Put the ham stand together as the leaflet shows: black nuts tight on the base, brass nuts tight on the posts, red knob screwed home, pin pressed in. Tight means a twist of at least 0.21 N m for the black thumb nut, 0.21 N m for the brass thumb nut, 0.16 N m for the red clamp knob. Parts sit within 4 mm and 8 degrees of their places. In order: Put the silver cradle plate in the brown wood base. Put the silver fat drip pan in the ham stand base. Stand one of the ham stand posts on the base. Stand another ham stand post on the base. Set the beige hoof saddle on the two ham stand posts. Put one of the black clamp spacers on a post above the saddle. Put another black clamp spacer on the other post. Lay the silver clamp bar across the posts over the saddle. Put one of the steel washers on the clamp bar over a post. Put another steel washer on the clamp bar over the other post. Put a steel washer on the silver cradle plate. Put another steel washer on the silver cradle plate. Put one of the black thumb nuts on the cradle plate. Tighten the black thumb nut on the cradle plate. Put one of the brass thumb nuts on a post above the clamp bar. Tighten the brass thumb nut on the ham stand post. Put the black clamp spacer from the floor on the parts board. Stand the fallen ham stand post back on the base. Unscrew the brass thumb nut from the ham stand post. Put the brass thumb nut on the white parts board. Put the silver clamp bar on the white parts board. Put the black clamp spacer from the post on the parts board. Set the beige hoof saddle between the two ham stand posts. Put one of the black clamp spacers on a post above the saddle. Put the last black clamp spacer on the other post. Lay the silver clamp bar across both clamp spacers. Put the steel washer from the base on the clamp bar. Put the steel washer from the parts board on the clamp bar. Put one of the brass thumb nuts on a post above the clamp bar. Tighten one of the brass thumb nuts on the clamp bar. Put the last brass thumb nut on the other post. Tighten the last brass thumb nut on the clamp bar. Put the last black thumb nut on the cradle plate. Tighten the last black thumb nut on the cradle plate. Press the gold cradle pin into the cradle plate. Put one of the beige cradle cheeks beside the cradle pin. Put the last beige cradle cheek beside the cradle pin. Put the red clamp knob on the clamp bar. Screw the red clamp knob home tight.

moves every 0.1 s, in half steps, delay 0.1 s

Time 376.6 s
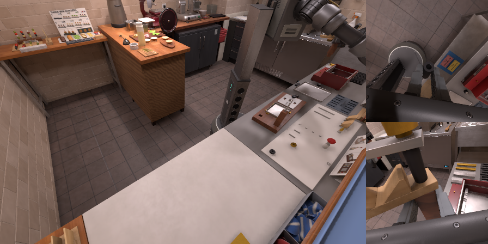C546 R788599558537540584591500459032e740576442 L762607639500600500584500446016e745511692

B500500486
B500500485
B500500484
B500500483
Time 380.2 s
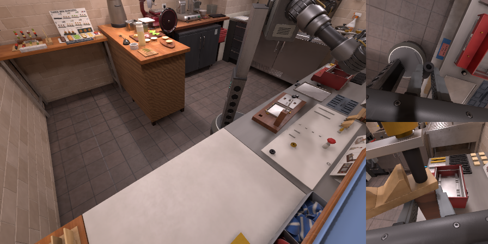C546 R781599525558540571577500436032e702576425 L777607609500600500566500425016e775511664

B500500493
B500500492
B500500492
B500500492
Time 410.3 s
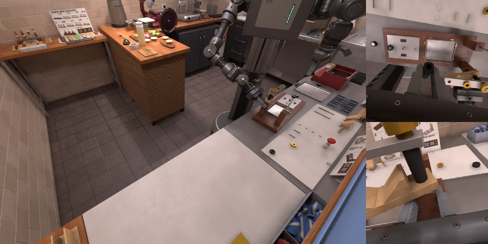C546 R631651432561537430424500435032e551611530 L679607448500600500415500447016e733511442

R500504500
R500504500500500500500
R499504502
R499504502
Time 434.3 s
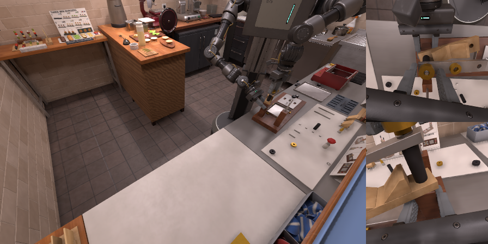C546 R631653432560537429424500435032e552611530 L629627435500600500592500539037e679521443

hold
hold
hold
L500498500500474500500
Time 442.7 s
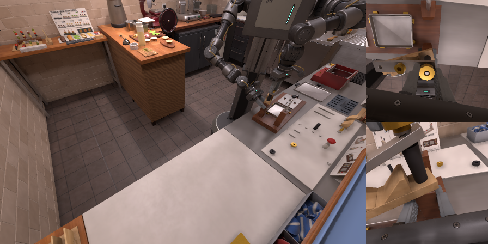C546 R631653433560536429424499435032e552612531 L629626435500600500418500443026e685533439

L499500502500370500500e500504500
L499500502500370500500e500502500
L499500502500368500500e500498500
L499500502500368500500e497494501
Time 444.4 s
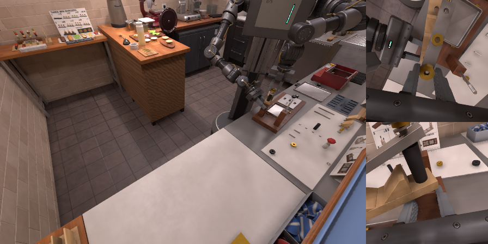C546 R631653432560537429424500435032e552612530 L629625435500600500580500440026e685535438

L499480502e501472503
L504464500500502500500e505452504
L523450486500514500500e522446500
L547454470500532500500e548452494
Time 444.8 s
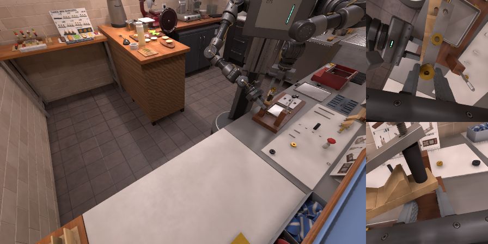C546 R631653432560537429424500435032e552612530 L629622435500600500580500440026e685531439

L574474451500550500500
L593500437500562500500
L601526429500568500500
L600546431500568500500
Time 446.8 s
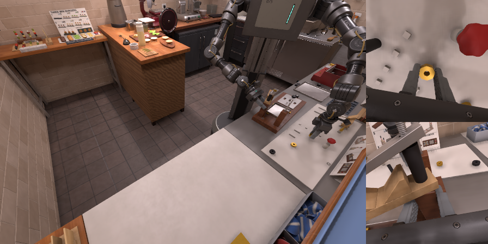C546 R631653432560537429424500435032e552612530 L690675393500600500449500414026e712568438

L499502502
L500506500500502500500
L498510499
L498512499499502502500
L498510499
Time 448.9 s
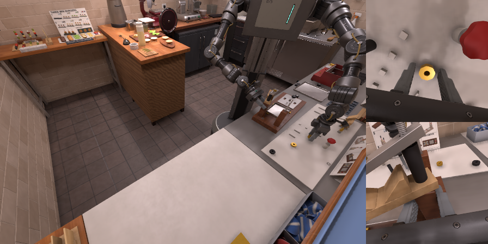C546 R631653432560537429424500435032e552612530 L690678393499600500448499415042e711570439

L488434513499512497500
L476418527499524497503
L458414545498542495500
L447418560496556494500
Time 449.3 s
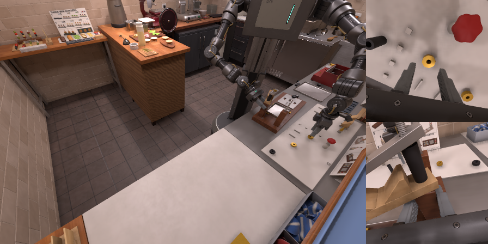C546 R631653432560537429424500435032e552612530 L688668395500600499441499419042e716560436

L436420571492566492495
L435422573492566492500
L435424573492566492500
L434426570492566494500e477446499
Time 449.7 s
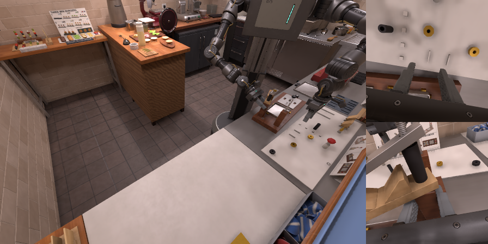C546 R631653432560537429424500435032e552612530 L676652407503600493414499449040e718546434

L432426571491568496500
L429426572493568497500
L428428574492570499500
L428432574489570500500
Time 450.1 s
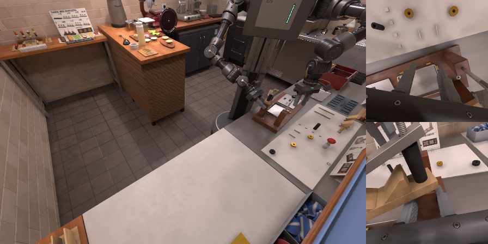C546 R631653432560537429424500435032e552612530 L663637421502599485400501492040e712535434

L428438576488570502500
L427446578490570503500
L428464576492568503500e448470511
L433484568492562503500e451482510
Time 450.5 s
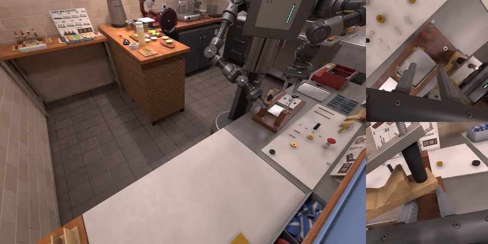C546 R631653432560537429424499435032e552612530 L649625436493598479408501538040e704525436

L454508548494544504500
L474522526497524503500
L492520510499510502500
L498510504
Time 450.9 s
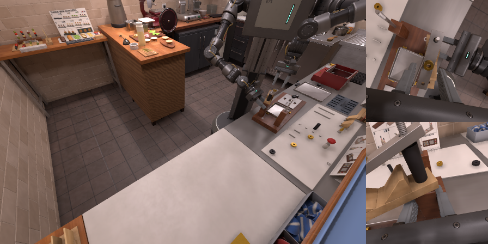C546 R631653433560536429424500435032e552612530 L639625446484596478424502565040e696525437

hold
hold
hold
L499510497502500501500
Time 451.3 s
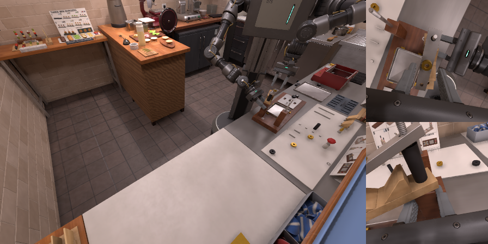C546 R631653432560537429424499435032e552612530 L639626446483596479425502567040e696526437

L498520495501500503500
L497528492501500503500
L496528494501500503500
L496526494
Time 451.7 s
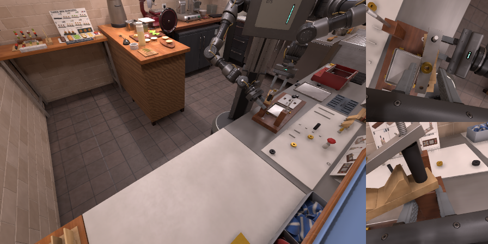C546 R631653432560537429424499435032e552612530 L638629445482596479425501567040e696529436

L494522498
L496512498
hold
hold
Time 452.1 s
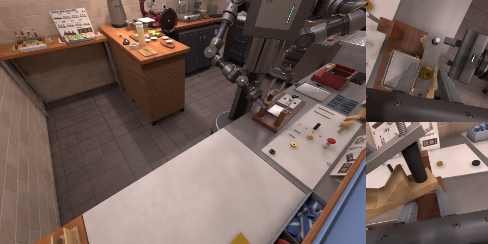C546 R631653432560537429424500435032e552612530 L637634444482596480425500566040e696533436

L502500501500500500460
hold
hold
hold
hold
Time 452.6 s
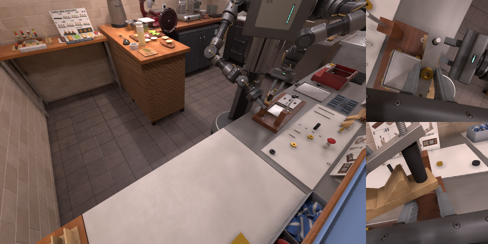C546 R631653432560537429424499435032e552612530 L638634444482596480425500567025e696533436

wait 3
L499498502501500498500
L501496503507500494500
L501492503511500489500
L501490503514500486500
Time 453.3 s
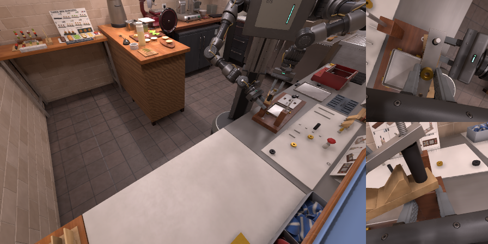C546 R631653432560537429424500435032e552612531 L638634444483597481425500566025e696533436

L501488503514500486500
L501486503517500485500
L501486503517500485500
L501486503514500486500
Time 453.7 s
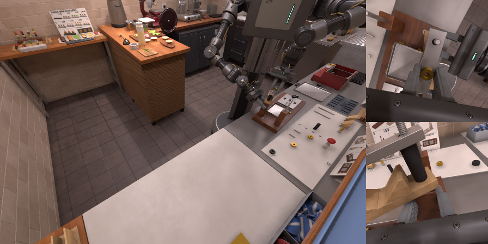C546 R631653432560537429424500435032e552612530 L638631445493600493425500567025e693530437

L500488500512500487500
L500492500508500492500
L500496500
hold
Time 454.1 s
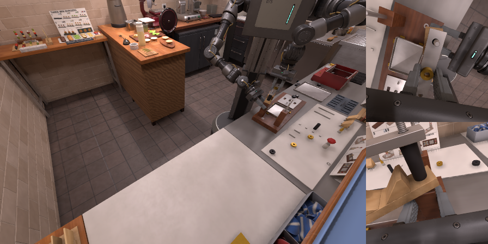C546 R631653432560537429424500435032e552612530 L638630445500600500425500567025e690529438

hold
hold
L499496502
L499482502
L502466501
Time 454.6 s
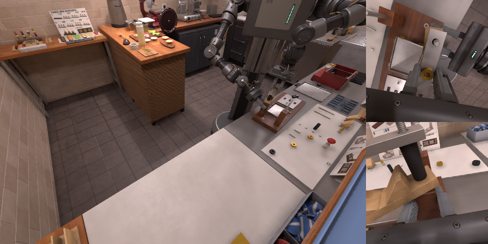C546 R631653432560537429424500435032e552612530 L638629445500600500425500567025e690529438

L512452498500496500500e516460502
L528456496502488501500
L561490488500474500500
L592534486500460500500
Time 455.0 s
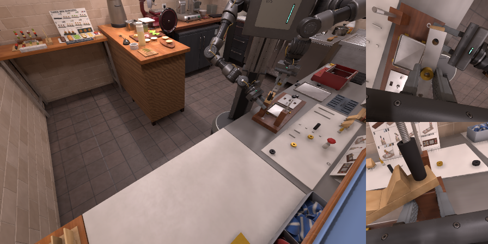C546 R631653432560537429424500435032e552611530 L641622444500600500422500563025e693523438

L612562481501452498500
L616570481501450498500
L615568483500450500500e602550494
L615568484500450500500e606548500
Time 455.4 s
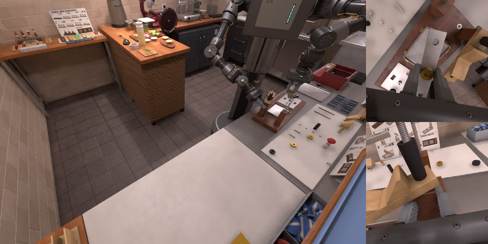C546 R631653432560537429424500435032e552611531 L662633440501600501407500536025e711530435

L615568483500450500500e607548507
L613568482500450500500e607556514
L615570483500450500500e613566525
L615568483500450500500e606558531
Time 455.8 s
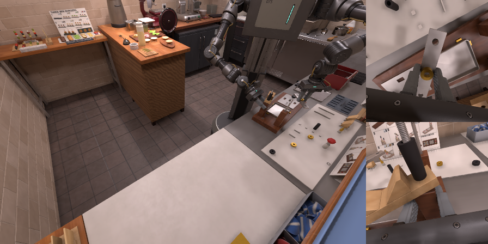C546 R631653433560537429424500435032e552612531 L684647437500600501400500502025e731541436

L615568483500450500500
L616568481498448499500
L613568482498450499500
L612566481500450500500
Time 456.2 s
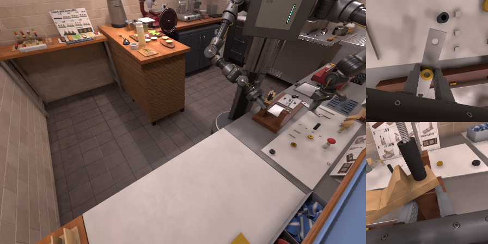C546 R631653432560537429424500435032e552611530 L707661433500600501405500468025e751551443

L600562483500456500500
L583552487500462500500e546536534
L555544492498476499500e524530521
L529534497498488499500e507524509
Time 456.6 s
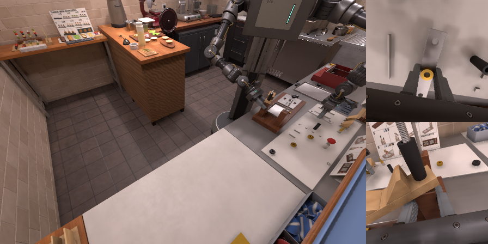C546 R631653432560537429424500435032e552611530 L726673430499600502418500443025e762558450

L507518499
L502506501500498500500
hold
hold
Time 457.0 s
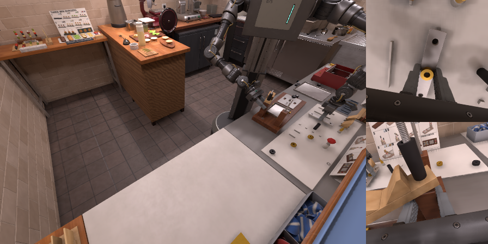C546 R631653432560537429424500435032e552612530 L728677430499600501420500440025e763561451

hold
L500500500
L498504499
L498508499
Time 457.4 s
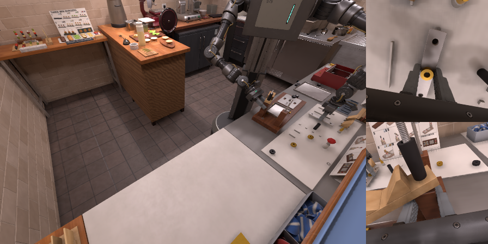C546 R631653432560537429424500435032e552612530 L728677430499600501420500440025e763561451

L498510499
L500510500
L499508502
L499508502
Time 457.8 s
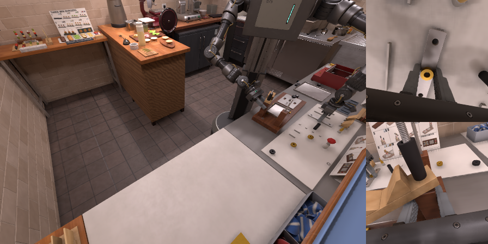C546 R631653432560537429424500435032e552612530 L728679430499600501420500440025e762563451

L499498502
hold
hold
hold
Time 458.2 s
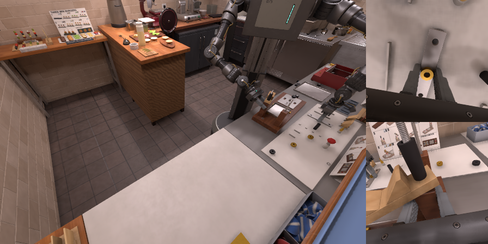C546 R631653432560537429424500435032e552612530 L728679430499600501420500440025e762563451

L500498500
hold
L500498500500500500515
hold
hold
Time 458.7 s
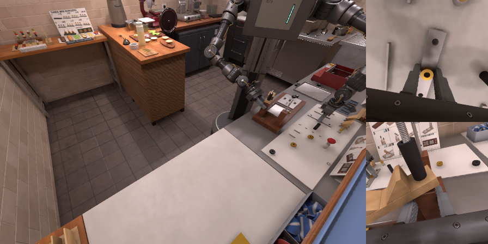C546 R631653432560537429424500435032e552612530 L728679430499600501420500440029e762563451

L499500502
hold
L499490502
L500470500500502500494
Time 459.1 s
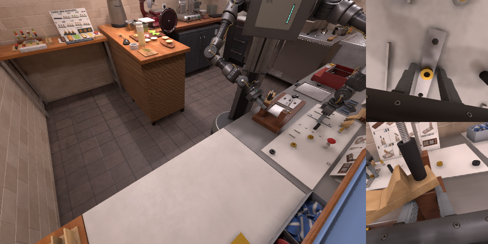C546 R631653432560537429424500435032e552612530 L728679430499600501420500440040e762563451

L489448500500504500500
L473430502500508500500
L442422504500518500500
L410420504500528500500
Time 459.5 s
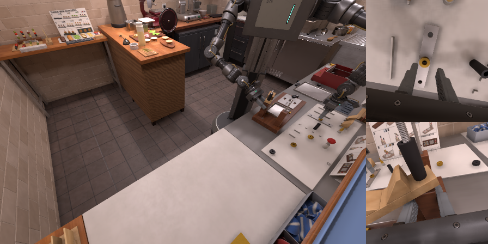C546 R631653432560537429424500435032e552612530 L724669430499600501418500443034e764558451

L385426507500536500500e434462455
L378428506501536498500e418466453
L378430506501538498500e411462455
L378430506500538500500
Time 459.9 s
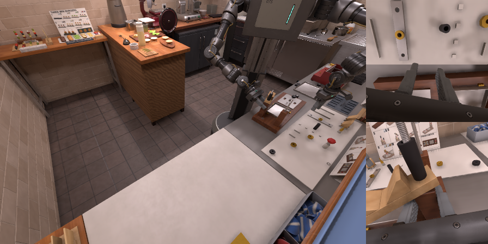C546 R631653432560537429424500435032e552612530 L703654431500600501407500463034e754551444

L380432509500538500500
L378430508500538500500
L376432507500538500500
L376432507500538500500
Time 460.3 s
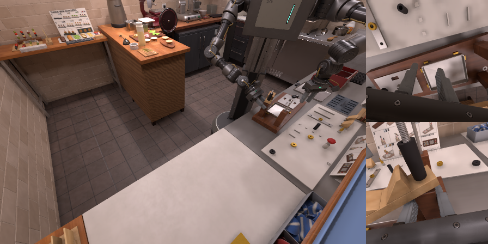C546 R631653432560537429424500435032e552612530 L679641432500600500401500489034e735544437

L378432508500538500500e383450491
L378432508500538500500
L376432507500538500500e383442506
L373434508500538500500e374436517
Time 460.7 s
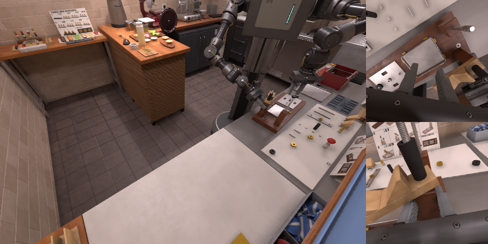C546 R631653432560537429424500435032e552612530 L655628433500600500401500514034e714535434

L380450507500538500500e382448523
L389468506500534500500e394470526
L418494505500526500500
L452514502499516502500
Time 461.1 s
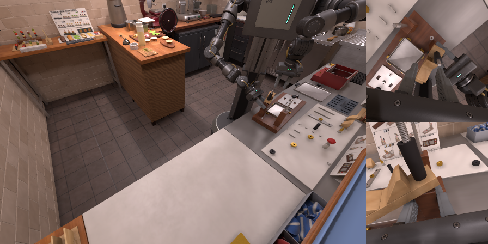C546 R631653433560536429424500435032e552612530 L633619435501600501407500538034e691526438

L483522499
L498514499
hold
hold
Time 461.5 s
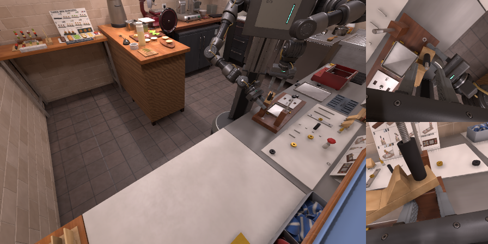C546 R631653432560537429424500435032e552612530 L629622434500600500409500542034e684528440

hold
hold
hold
hold
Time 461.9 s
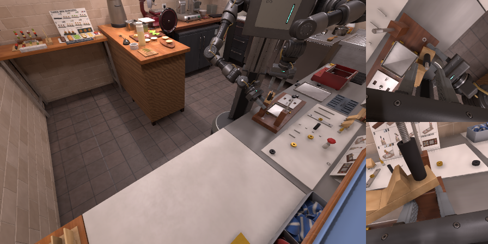C546 R631653432560537429424500435032e552612531 L628622435500600500409500542034e684528440

L501518503
L500536504
L500548504
L501544503
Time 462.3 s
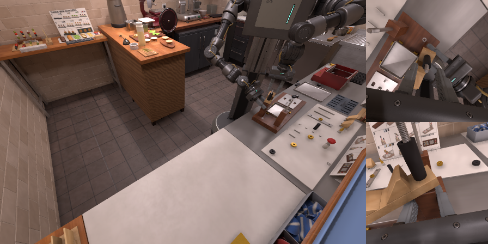C546 R631653433560537429424500435032e552612531 L629626435500600500409500542034e684530439

L502540501
L502534501
L500520500
hold
